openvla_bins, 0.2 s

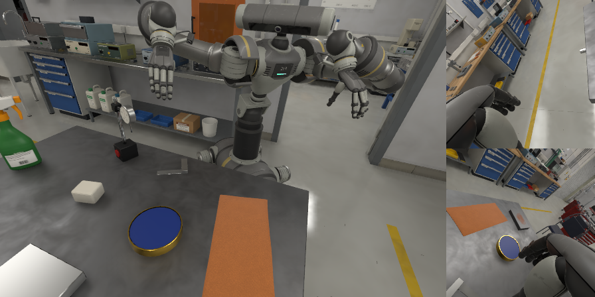R -154 -163 592, -9 85 52, 17 53 -83, 68, tips 13 2 106, 18 81 106, 3 83 105, -10 85 102, -24 85 87. L 372 -124 655, -6 85 53, -40 -51 76, 81, tips 13 10 103, 18 -89 104, 3 -90 105, -11 -90 102, -24 -88 86. Camera 453, 6 -84 -53

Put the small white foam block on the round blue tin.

124 147 106 125 150 147 246 128 128 128 128 128 128 128 128 128 128 128 128 128 128 128 128 128 128 128 128 128 255 128 128 128 128 128 128 128 128 128 128 128 128 128 128 128
